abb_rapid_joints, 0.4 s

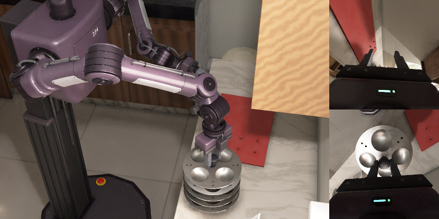R joints 121 3 -145 75 -45 43 -172, 591 -92 185, 0 0 -100, 42 91 0, 32. L joints -45 70 -14 132 39 -16 -47, 442 268 144, 96 -14 -26, 26 -4 96, 60. Torso joints 781. Base. Camera 931 -1078 1387, -33 65 -69, 91 41 -4
T_ROB_R: MoveAbsJ [121.5,3.1,-144.5,74.7,-45.2,42.8,-171.7], vmax, fine, tool0;
T_ROB_R: g_MoveTo 32.0;
T_ROB_L: MoveAbsJ [-45.1,69.6,-13.7,132.4,39.2,-15.9,-47.3], vmax, fine, tool0;
T_ROB_L: g_MoveTo 60.4;
Set_torso [780.6];
Set_base [0.0,0.0,0.0];

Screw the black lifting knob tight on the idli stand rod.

T_ROB_R: MoveAbsJ [115.9,6.0,-136.5,70.9,-55.4,37.9,-139.8], vmax, fine, tool0;
T_ROB_R: g_MoveTo 0.2;
T_ROB_L: MoveAbsJ [-44.6,69.5,-13.8,132.2,38.7,-16.1,-47.0], vmax, fine, tool0;
Set_base [0.0,0.1,0.0];
